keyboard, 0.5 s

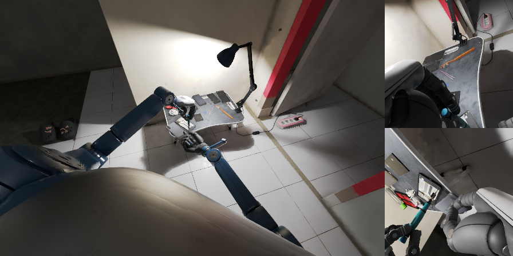R -44 751 625, -62 -38 69, -25 93 28, 0, tips 46 111 135, 41 156 173, 7 57 91, -14 54 83, -31 53 78. L -27 730 708, 6 100 2, -69 5 -72, 4, tips 21 -55 177, 33 -78 177, 9 -82 177, -14 -61 79, -32 -60 72. Camera 1115, 0 76 65, 100 0 0

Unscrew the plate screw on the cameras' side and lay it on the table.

L> r1 q29 x4
